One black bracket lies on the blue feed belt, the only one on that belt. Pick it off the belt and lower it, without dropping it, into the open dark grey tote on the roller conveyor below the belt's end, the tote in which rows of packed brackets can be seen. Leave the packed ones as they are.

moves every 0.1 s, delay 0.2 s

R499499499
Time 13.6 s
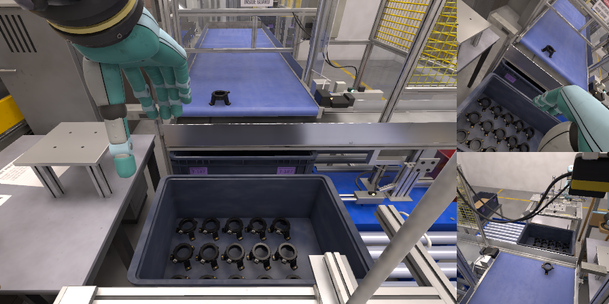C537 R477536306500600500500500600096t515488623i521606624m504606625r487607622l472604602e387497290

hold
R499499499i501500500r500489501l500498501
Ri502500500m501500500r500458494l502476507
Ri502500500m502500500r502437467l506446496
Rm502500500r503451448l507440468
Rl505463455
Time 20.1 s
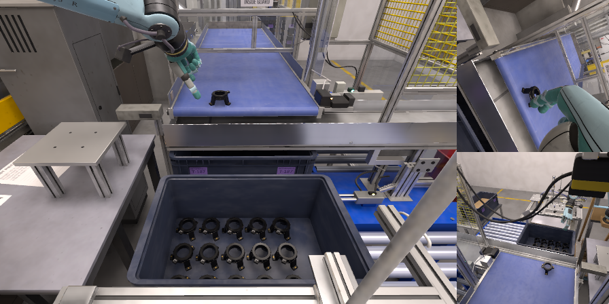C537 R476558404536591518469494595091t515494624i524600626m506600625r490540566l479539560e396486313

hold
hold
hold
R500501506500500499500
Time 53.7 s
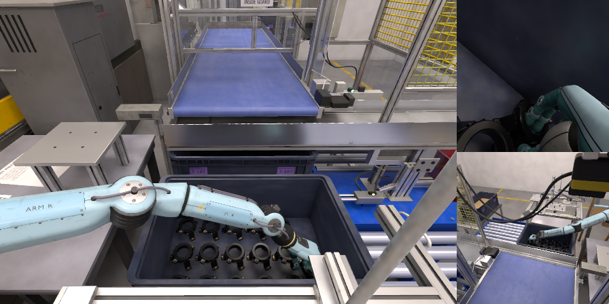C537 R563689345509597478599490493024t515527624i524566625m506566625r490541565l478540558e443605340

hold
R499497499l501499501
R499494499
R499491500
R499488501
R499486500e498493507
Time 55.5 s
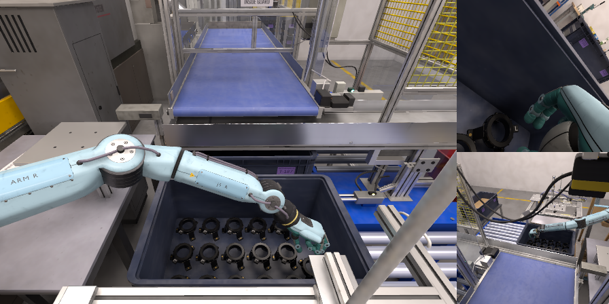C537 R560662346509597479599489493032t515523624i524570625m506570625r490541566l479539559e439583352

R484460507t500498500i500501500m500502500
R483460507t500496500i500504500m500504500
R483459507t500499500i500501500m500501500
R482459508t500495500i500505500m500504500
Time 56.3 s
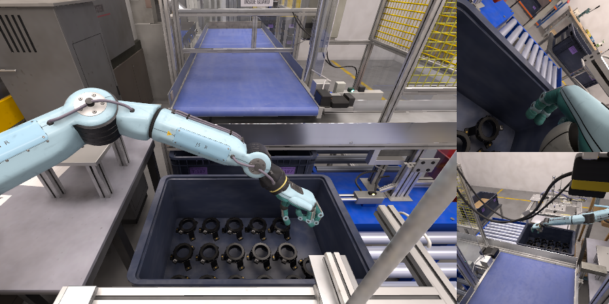C537 R550636352509597479599489493046t515516624i524577625m506577625r490541566l479539559e427560362

R485466506t500499500i500501500m500501500e485480507
R486469506t500496500i500504500m500504500e484483507
R487471505t500499500i500501500m500501500e486485506
R489473505t500496500i500504500m500504500
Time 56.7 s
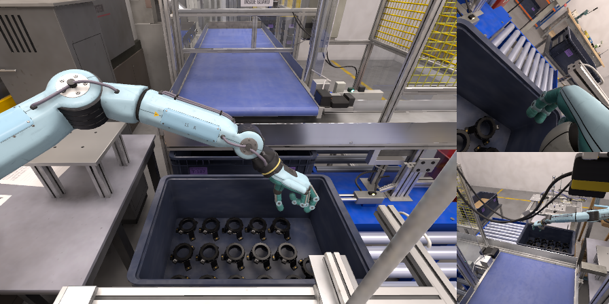C537 R545624354509597479599489493052t515513624i524580625m506580625r490541566l479539559e421551365

R491476503t500499500i500501500m500501500
R492481503t501496500i500504500m500504500
R494484501t501499500i500501500m500501500
R496488500t500495500i500504500m500504500
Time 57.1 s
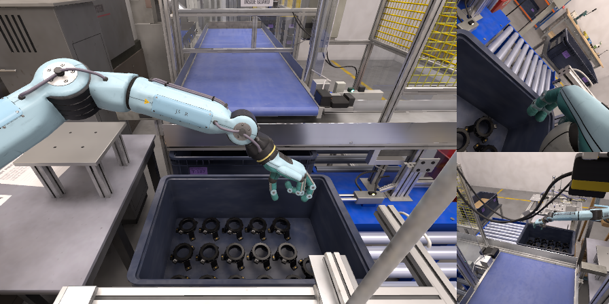C537 R541616356509597479599489493058t514510624i524584625m506584625r490541566l479539559e416546367

R497492500t500493500i500506500m500507500
Rt500490500i500510500m500510500
Rt500489500i500511500m500511500
Rt500489500i500509500m500510500
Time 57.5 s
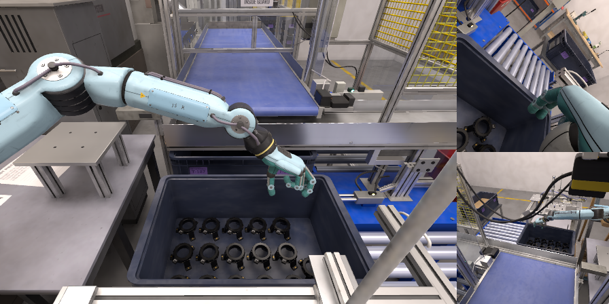C537 R540612357509597479599490493071t515504624i524590626m506590625r490541566l479539559e415544367

Rt500490499i500507500m500510500
Rt500493498i500505499m500508500
Ri500505499
hold
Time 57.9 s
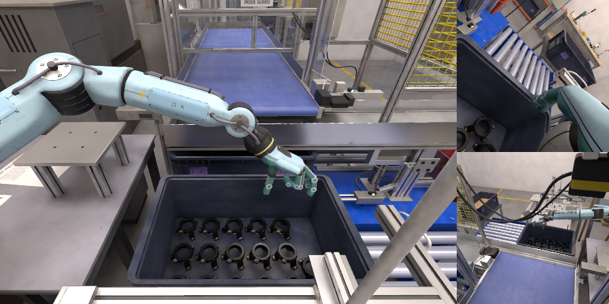C537 R540612357509597478599490493096t515490624i524602625m507603625r490541566l479539559e415543367

Rt500499500
hold
hold
hold
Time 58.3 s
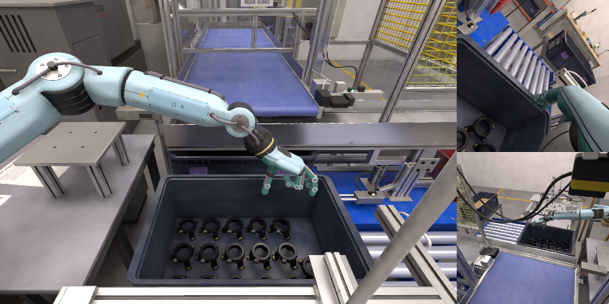C537 R540612357509597478599490493096t515487623i524606624m507606625r490541566l479539559e415543367

hold
hold
hold
hold
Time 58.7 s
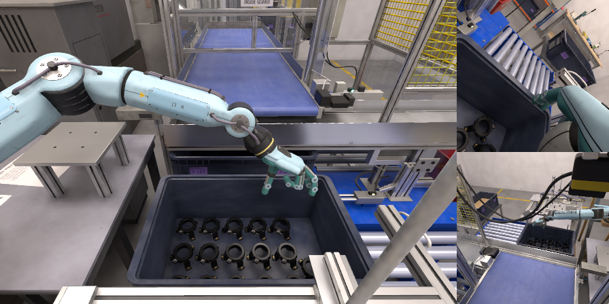C537 R540612357509597478599490493096t515487623i524606624m507607625r490541566l479539559e415543367

hold
hold
hold
hold
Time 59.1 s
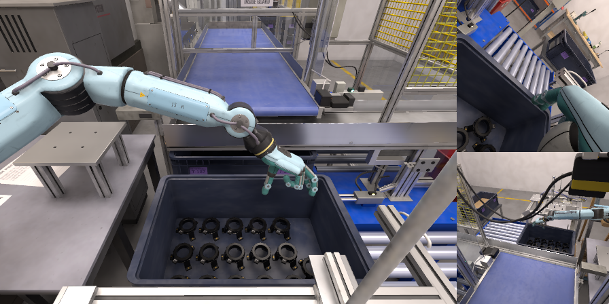C537 R540612357509597478599490493096t515487623i524606624m507607625r490541566l479539559e415543367

done
